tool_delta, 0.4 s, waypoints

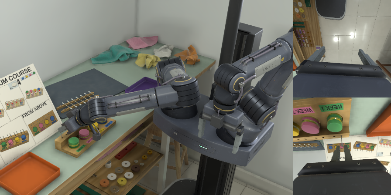R -280 879 1190, -66 66 36, -48 0 -88, 13. L 260 713 932, 0 100 0, 79 0 -61, 110. Base. Camera 977, 3 52 85, 100 -5 0

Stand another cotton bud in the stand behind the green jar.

R486472494500514503504 L500500500500500500500 B500500500
